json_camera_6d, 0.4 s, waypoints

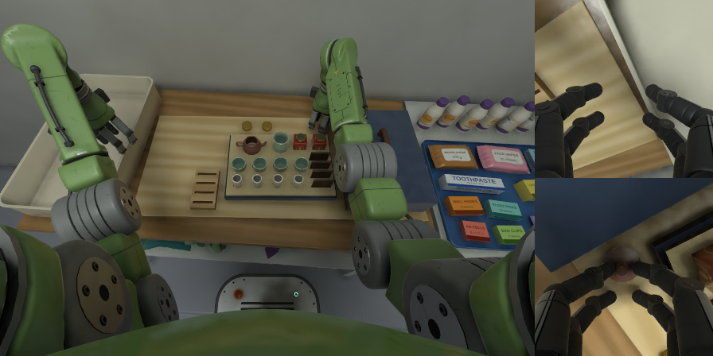R 180 -186 827, 1 46 89, -47 79 -40, 17, tips 18 -17 147, 18 17 147, -18 17 147, -18 -17 146. L -398 -101 643, 1 47 88, -86 -45 24, 46, tips 18 30 146, 18 -31 147, -18 -31 147, -18 31 147. Base. Head 0 62. Camera 682, 0 -47 -88
{"right": {"position": [0.180, -0.186, 0.827], "rotation": [0.885, 0.412, -0.219, -0.466, 0.788, -0.402], "gripper": 0.017, "thumb": [0.018, -0.017, 0.147], "index": [0.018, 0.017, 0.147], "middle": [-0.018, 0.017, 0.147], "ring": [-0.018, -0.017, 0.146]}, "left": {"position": [-0.398, -0.101, 0.643], "rotation": [-0.507, 0.763, -0.401, -0.862, -0.446, 0.242], "gripper": 0.046, "thumb": [0.018, 0.030, 0.146], "index": [0.018, -0.031, 0.147], "middle": [-0.018, -0.031, 0.147], "ring": [-0.018, 0.031, 0.147]}, "base": [0.000, 0.000, 0.000], "head": [0.002, 1.083]}

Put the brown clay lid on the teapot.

{"right": {"position": [0.180, -0.186, 0.827], "rotation": [0.884, 0.413, -0.220, -0.468, 0.788, -0.401], "gripper": 0.009, "thumb": [0.018, -0.013, 0.147], "index": [0.018, 0.013, 0.147], "middle": [-0.018, 0.012, 0.146], "ring": [-0.018, -0.013, 0.146]}, "left": {"position": [-0.398, -0.100, 0.643], "rotation": [-0.507, 0.763, -0.401, -0.862, -0.446, 0.242], "gripper": 0.045, "thumb": [0.018, 0.031, 0.146], "index": [0.018, -0.031, 0.147], "middle": [-0.018, -0.031, 0.147], "ring": [-0.018, 0.031, 0.147]}, "base": [0.000, 0.000, 0.000], "head": [0.002, 1.083]}
